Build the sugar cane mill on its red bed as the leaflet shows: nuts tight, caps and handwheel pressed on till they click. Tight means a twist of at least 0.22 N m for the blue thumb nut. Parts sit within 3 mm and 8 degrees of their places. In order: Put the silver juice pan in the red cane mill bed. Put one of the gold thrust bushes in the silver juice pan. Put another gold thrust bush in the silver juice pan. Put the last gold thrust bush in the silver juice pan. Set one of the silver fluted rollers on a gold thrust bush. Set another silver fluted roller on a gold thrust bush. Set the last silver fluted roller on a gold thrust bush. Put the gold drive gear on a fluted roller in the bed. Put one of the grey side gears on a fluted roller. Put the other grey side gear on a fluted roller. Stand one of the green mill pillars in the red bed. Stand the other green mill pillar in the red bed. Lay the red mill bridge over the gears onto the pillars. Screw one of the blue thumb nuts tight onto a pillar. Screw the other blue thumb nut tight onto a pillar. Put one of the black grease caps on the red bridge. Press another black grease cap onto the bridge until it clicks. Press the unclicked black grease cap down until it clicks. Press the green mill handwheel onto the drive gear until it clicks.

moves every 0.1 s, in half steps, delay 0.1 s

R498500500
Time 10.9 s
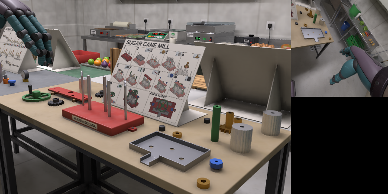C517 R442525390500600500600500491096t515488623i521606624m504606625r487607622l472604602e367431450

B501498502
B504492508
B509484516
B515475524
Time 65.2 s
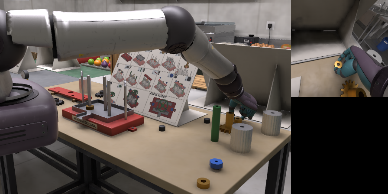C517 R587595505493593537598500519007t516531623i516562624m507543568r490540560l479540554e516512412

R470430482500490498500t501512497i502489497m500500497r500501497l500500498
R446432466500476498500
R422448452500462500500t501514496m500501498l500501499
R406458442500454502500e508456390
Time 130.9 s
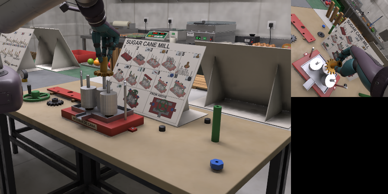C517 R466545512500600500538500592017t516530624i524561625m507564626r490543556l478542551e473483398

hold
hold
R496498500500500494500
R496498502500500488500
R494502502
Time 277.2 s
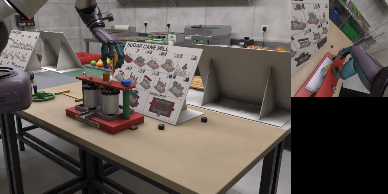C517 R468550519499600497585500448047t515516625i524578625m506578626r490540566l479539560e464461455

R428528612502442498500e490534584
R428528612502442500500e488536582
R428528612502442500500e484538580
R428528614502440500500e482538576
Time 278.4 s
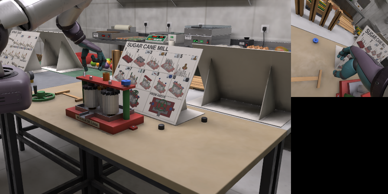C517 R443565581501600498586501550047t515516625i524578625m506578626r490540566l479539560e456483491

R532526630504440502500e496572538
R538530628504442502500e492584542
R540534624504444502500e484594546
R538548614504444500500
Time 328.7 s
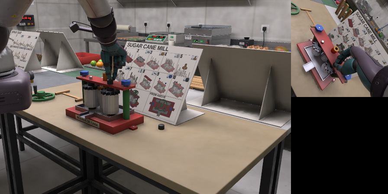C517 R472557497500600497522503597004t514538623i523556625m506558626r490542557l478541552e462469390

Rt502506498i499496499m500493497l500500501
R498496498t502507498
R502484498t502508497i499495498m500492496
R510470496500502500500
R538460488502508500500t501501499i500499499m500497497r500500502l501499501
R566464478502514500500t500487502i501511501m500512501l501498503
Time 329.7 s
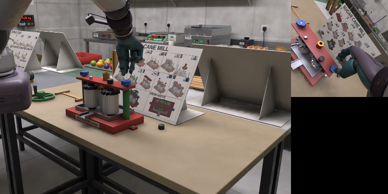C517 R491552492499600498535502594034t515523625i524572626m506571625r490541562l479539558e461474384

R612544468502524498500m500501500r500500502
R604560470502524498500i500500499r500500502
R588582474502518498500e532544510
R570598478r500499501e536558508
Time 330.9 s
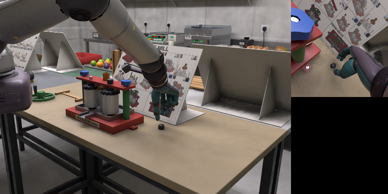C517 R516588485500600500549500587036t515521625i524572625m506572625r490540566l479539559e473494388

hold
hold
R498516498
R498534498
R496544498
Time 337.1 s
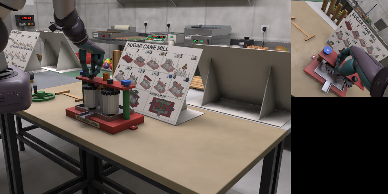C517 R451558515500600500556500583013t515533623i524561625m506562625r490543556l478542551e454447427

R498516496
R500514496
hold
hold
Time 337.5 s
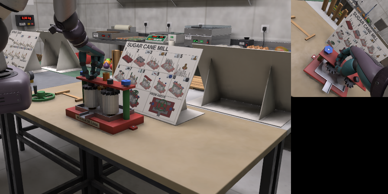C517 R451559515500600500556500583013t515533623i524561625m506561624r490543556l478542551e456448427

hold
R498498496
R498490496
R498490496500500500500
hold
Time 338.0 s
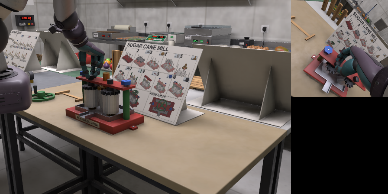C517 R451559515500600500556500583014t515533623i524561625m506561625r490543556l478542551e454447427

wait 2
Rt501508498i499496499m500495499
R500498496t500499500i500499500m500499500
Rt500498500i500502500m500502500
Rt500496500i500504500m500504500
Rt500492500i500508499m500508499r500499502l500499501
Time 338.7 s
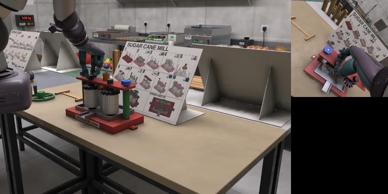C517 R451559515500600500556500583018t515531624i525564625m506564626r490543556l478542551e454447427

Ri499508500m500508500r500500504l501497503
Ri499505500m500505500r500499504l500499504
Rm500501500r500498506l500499503
R498492498t500499501r500498505l500501504
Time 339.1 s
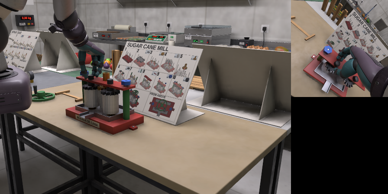C517 R451559515500600500556500583033t515524624i524571625m506571625r490542560l478540554e454447427

R498478498i500499500r500499504l501499504
R504462494l501499504
R512448486r500500502
R530448470t500499500i500502500m500501500
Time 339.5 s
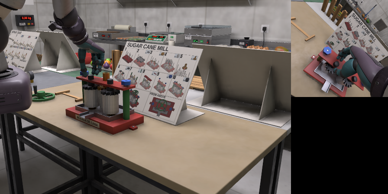C517 R451555515500600500556500583033t515523625i524571625m506571625r490541565l479539559e448443424

R550462452e450480436
R566478438e474498426
R574492432m500501500e494514422
R572500434e504522428
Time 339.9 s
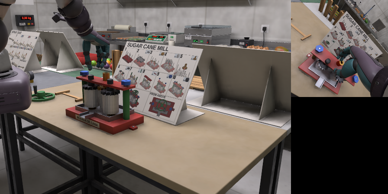C517 R460549507500600500556500583035t515522625i524572625m506572625r490540566l479539559e441441413

R564508442e510526440
R546514456e512522460
R528520472e514514482
R512518486e510506498
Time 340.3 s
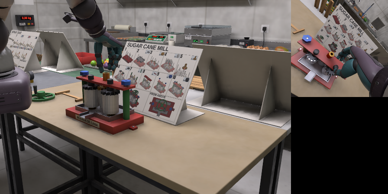C517 R470550498500600500556500583036t515522625i524573625m506572625r490540566l479539560e443445404

R504512494
hold
hold
hold
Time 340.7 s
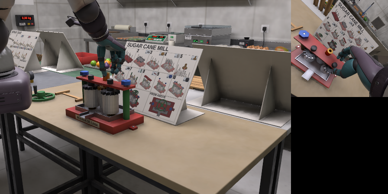C517 R471552497500600500556500583036t515522625i524573625m506572625r490540566l479539560e444445405

R498514498
R498528498
R498534498
R500530498t500507500i500495500m500494500
R500520498t500513500i500489500m500488500
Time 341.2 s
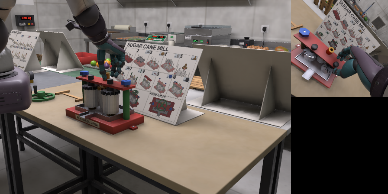C517 R471556497500600500556500583035t515522625i524572625m506572625r490540566l479539560e447447407

Rt500513500i500489500m500488500
R498504498t500505500i500489500
Rt500501499i500499500m500499500
Rt501509497i499498499m500497498r500500499l500500499
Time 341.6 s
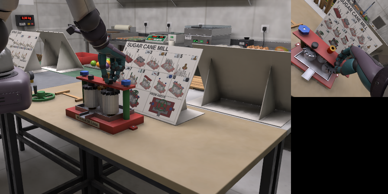C517 R471558497500600500556500583016t515531625i524562626m506562626r490540566l479539560e449448406

Rt502517494i498495497m500493496r500500497l500500497
Rt502521493i498491497m499491496l501500497
Rm499491496r500500497
R498496498i499490497r500500497l501501497
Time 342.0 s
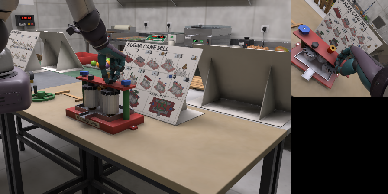C517 R471559497500600500556500583014t515534624i524563625m506562625r490540563l479539557e450449406

R498492498t502518494
R498486500m500491496r500500497
R498482500r500500497l500500498
R500480500
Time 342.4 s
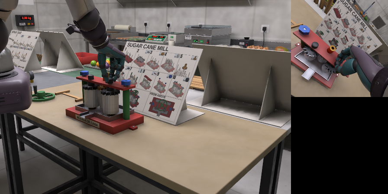C517 R471558497500600500556500583013t515534624i524563625m506562625r490540560l479540554e447447407

R500480498r500501497l500501498
R498484498
R498490498
Rr499501499l500501499
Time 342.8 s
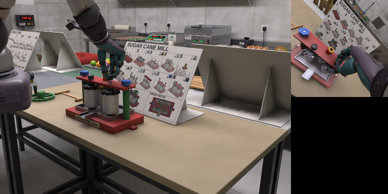C517 R471555497500600500556500583013t515534624i524563625m506562625r491541557l479541552e444444407

hold
hold
R498502498500500498500
R498504498
R498508498
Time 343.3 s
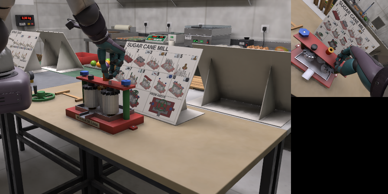C517 R471555497500600500556500583013t515534624i524563625m506562625r490542556l478541551e444444407

R498510498500500498500
R498514498
R498514498
Rr500501499
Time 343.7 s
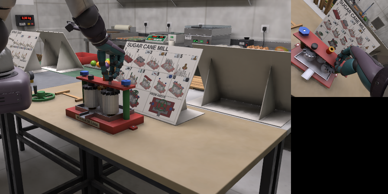C517 R471557496501600500556499583013t515534624i524563625m506562625r490542556l478541551e446446407

hold
hold
hold
R500504498
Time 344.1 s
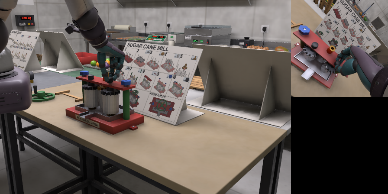C517 R471557496501600500556499583013t515534624i524563625m506562625r490543556l478542551e447447407

R500508498
R500512498
R498514498
R498514498
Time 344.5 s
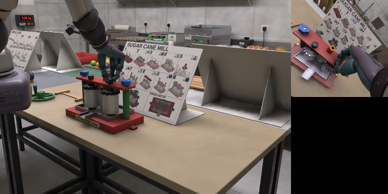C517 R471559496501600500556499583013t515534624i524563625m506562625r490543556l478542551e450449406

R498514498
hold
hold
hold
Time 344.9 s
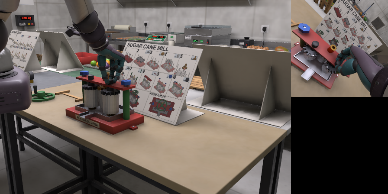C517 R471560497502600500556499583013t515534624i524562625m506561624r490543556l478542551e451450406

R498500498
R498490498e478482510
R498490498e478480510
Rt501518494i497490497m500492498
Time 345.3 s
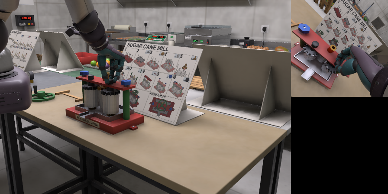C517 R471559497501600500556499583013t515534624i524563625m506562625r490543556l478542551e449448407

R498494498
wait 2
Rt501513496i499491497m500493497
R498498498t500505499i500497499m500498499
Rt500499500i500501500m500501500
Rt500497500i499504500m500503500
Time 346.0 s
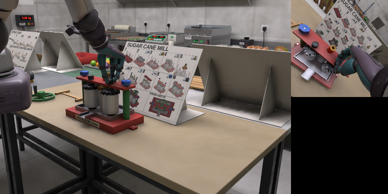C517 R471559497501600500556499583016t515533625i524564626m506563626r490543556l478542551e449448407

Rt500495500i499505500m500505500
Rt500490500i500509500m500509500r500500503l500500503
R498500498t500492500i501505500m500506500r500499504l500499503
Ri501502500r500498507l501498506
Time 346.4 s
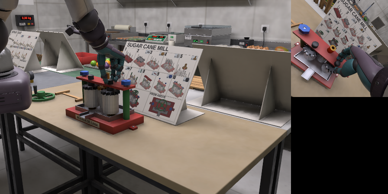C517 R471559497501600500556499583033t514524625i523572626m506571626r490542558l478541553e449448407

R498498498r500499504l500499504
R498486498i500499500r500500504l500500503
R498470498t501500500r500500502l500500502
R500446498r500500502e426454510
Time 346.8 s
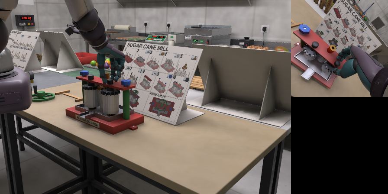C517 R471557496501600500556499583034t515523624i524571626m506571626r490541564l478540558e446445408

R500428500r500500502e430466484
R500412500r500500502l500500501e452494448
R498406500r500499501e478518424
R498412498e490528424
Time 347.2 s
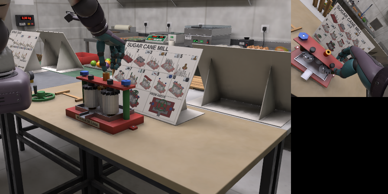C517 R471544497502600500556499583034t515523625i524571626m506571626r490541566l478540559e436442402

R498424498l501499501e496526440
R498452498e500518462
hold
hold
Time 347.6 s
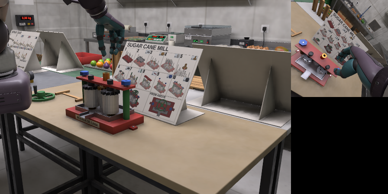C517 R471534496502600500556499583034t515523625i524571626m506571626r490540566l479539560e436446394

R498498500
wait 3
R498498502
R498498506e508502502
R496496512500500502500e516506506
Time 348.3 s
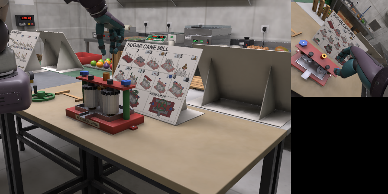C517 R471534497501600500556499583034t515523625i524571626m506571626r490540566l479539560e436446394

R496494520e524508508
R494492526502500504500e530512512
R494492534e536512516
R490492540502500504500e542516520
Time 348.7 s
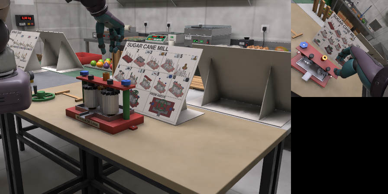C517 R470533500500600501556500583034t515523625i524571626m506571626r490540566l479539560e441447396

R488492548500500504500e548516528
R486490554502500506500e554520534
R482490560502500506500e558522542
R480490566502502506500e562526550
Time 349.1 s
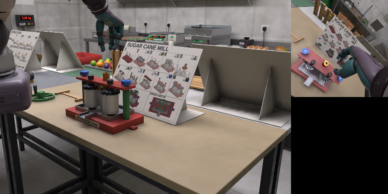C517 R468532509497600501556501583034t515523625i524571626m506571626r490540566l479539560e449451401

R474492572500502506500e564528560
R470494578500504506500e564532570
R464498582500504508500e562534580
R460502584500506508500e560536590
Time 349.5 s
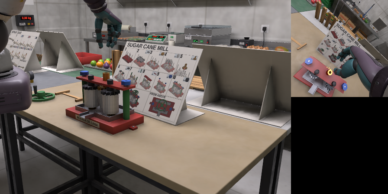C517 R464531521493600501557503582034t515523625i524571626m506571626r490540566l479539560e460456412

R452504588498506508500e556536600
R446508590498506506500e548538610
R438512592498508506500e540540618
R432516592498510504500e532544624
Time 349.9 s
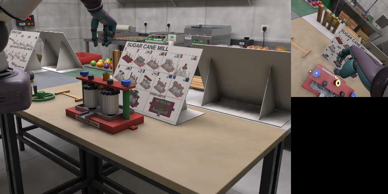C517 R457532536488599500559507580034t515523625i524571626m506571626r490540566l479539560e469462430

R424520590496510504500e520544632
R416526588496510504500e508546636
R410530586496510502500e496546638
R404534580496512500500e484548638
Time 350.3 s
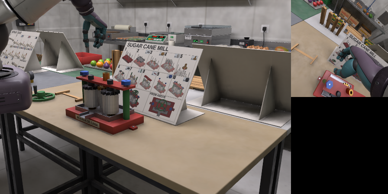C517 R444535552485599499564510576034t515523625i524571626m506571626r490540566l479539560e472470452

R400536574496512498500e472546636
R396538568496514498500e462546632
R392538560498512496500e452546626
R390540552498512494500e442546620
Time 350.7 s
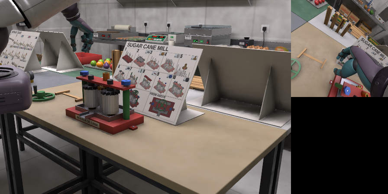C517 R427542565486599497569512571034t515523625i524571626m506571626r490540566l479539560e466478475

R388540544498512494500e434546612
R390540538498512492500e428542604
R394540530500510492500e426542594
R398538522502510490500e424536582
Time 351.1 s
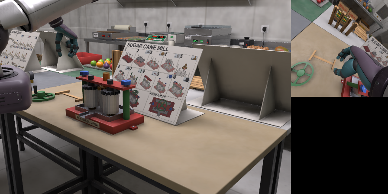C517 R409549573489599496575511566034t515523625i524571626m506571626r490540566l479539560e455485493

R404536516502510490500e426538572
R410532510502508490500e426534564
R418528506502506492500e432532554
R428524502504506492500e438526544
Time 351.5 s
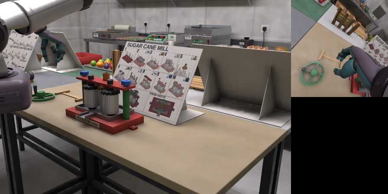C517 R393555577495600497578506562034t515523625i524571626m506571626r490540566l479539560e443491504

R438522500504506494500e444524536
R446518498504504494500e450520530
R456514496502504494500e458514522
R468508496502502496500e470512516
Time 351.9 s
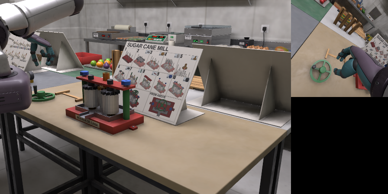C517 R383559577498600499580502559034t515523625i524571626m506571626r490540566l479539560e434494510

R480504496
hold
hold
hold
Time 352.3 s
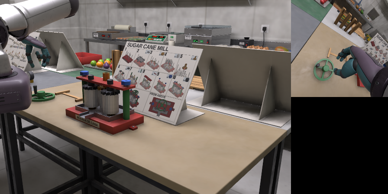C517 R379560577500600500581500559034t515523625i524571626m506571626r490540566l479539560e432495511

R498486496
R498476496
R500476496
R500490496t500494500i500505500m500505500
